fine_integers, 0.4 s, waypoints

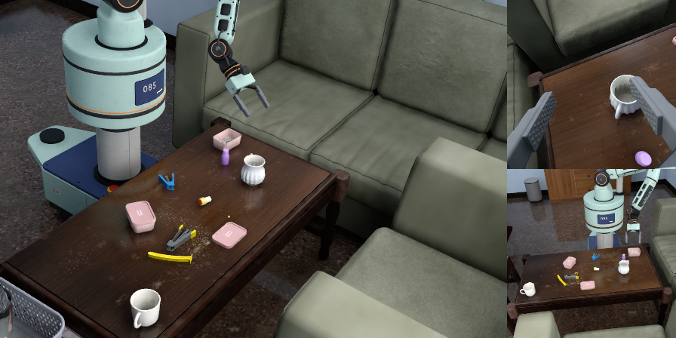R 490 150 652, 80 -15 -58, -21 -98 -3, 80. Camera 1422 -1424 1696, -41 71 -58, 83 56 9
49007,14983,65248,27170,-3074,14113,7999

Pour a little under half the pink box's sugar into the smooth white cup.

46626,17959,59107,28913,1501,13138,8000
